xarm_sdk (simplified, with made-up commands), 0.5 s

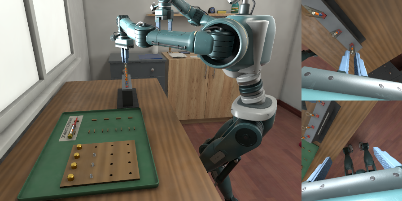R 417 -3 331, 0 0 -100, 0 -100 0, 110. L 608 99 186, 0 0 -100, 97 -26 0, 14. Base. Camera -187 1048 442, 51 -77 -38, -84 -55 0
right.set_servo_cartesian([416.7, -2.5, 330.8, -180.0, 0.0, 0.0])
right.set_gripper_position(850)
left.set_servo_cartesian([608.1, 99.1, 186.2, -179.9, 0.1, 75.0])
left.set_gripper_position(105)
base.move(0.0, 0.0, 0.0)

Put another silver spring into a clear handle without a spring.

right.set_servo_cartesian([416.6, -2.5, 330.9, -180.0, 0.0, 0.0])
left.set_servo_cartesian([578.1, 151.7, 206.6, -180.0, 0.1, 75.1])
left.set_gripper_position(152)
